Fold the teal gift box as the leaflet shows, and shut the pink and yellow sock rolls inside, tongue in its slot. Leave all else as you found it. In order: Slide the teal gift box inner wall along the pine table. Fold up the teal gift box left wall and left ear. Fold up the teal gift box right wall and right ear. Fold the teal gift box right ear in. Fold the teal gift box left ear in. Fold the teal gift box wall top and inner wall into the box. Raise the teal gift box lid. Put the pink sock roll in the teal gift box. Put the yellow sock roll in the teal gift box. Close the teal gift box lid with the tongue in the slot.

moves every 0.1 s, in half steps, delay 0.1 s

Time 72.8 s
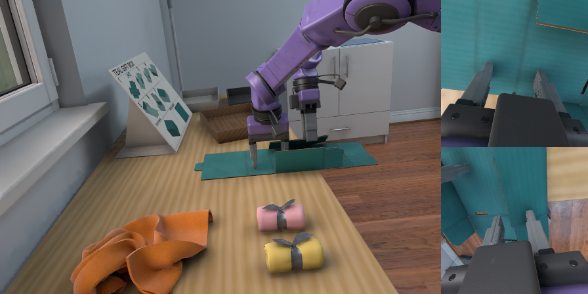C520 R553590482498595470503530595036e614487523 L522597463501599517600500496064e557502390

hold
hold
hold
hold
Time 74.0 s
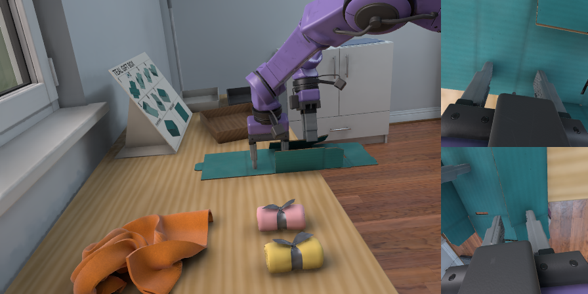C520 R553590482498595470503530595036e614487523 L522597463501599517600500496064e557502390

hold
hold
hold
hold
hold
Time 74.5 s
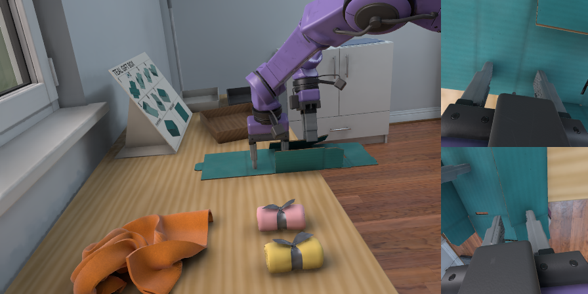C520 R553590481498595470503530595036e614487523 L522597463501599517600500496064e557502390

hold
hold
hold
hold
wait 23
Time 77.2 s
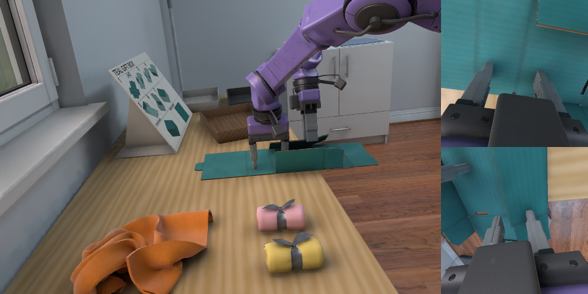C520 R553590481498595470503530595036e614487523 L522597463501599517600500496064e557502390

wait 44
R496506499
R497504503
R496500507
R495496512
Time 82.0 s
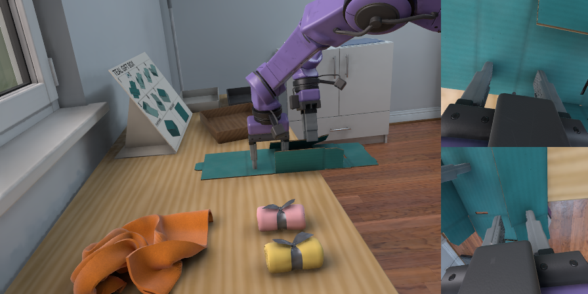C520 R553590481498595470503530595035e614487523 L522597463501599517600500496064e557502390

R497492518
R498490523
R499490525
R499492525
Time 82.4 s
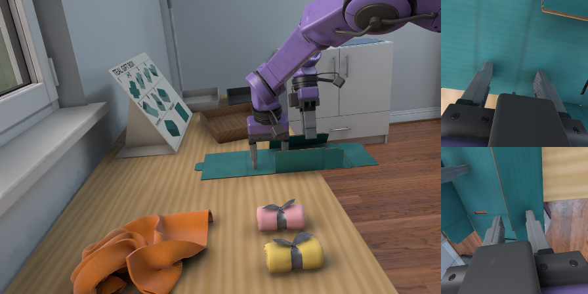C520 R553588484498595469503531595035e616487525 L522597463501599517600500496064e557502390

R499494525
R497498526e509506518
R498500528
R499504527
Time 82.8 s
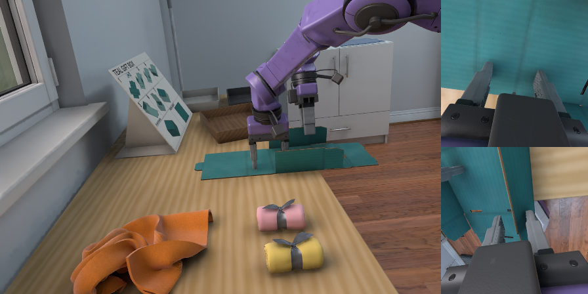C520 R553587487498595469503531595035e617487527 L522597463501599517600500496064e557502390

R501506527
R501506525
R499506519
R498506515
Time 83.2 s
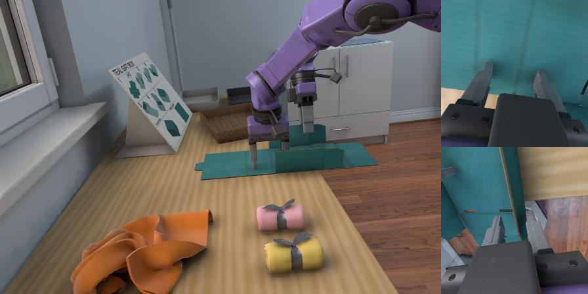C520 R553587492498595469503531595035e619488530 L522597463501599517600500496064e557501390

hold
hold
hold
hold
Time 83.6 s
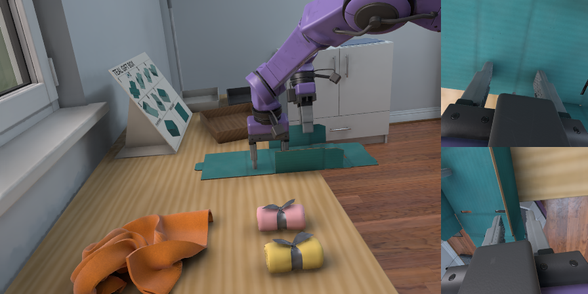C520 R553588493498595469503531595035e619488530 L522597463501599517600500496064e557501390

hold
R498502501
R496502501
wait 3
R502504499502502501500
R506508498504502505500
R512510497507502509500
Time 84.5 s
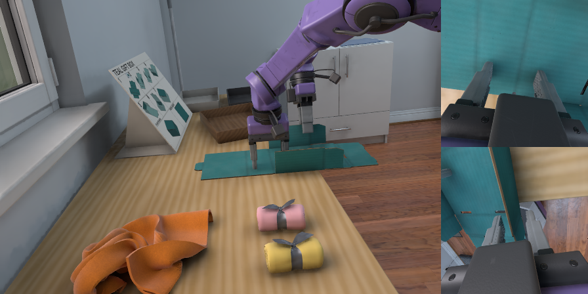C520 R553588493497595469503531595035e619488530 L522597463501599517600500496064e557501390

R517512495510502512500
R522512496513504515500
R527512494516504518500
R529514494516504518500
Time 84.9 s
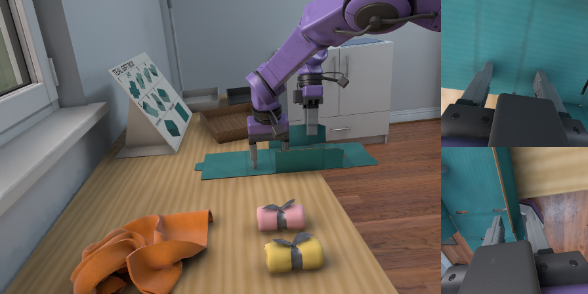C520 R556590492490596475502526597035e620484529 L522597463501599517600500496064e557502390

R529516494516504520500
R527518494516504520500
R527518492516504520500
R526514490516504518500
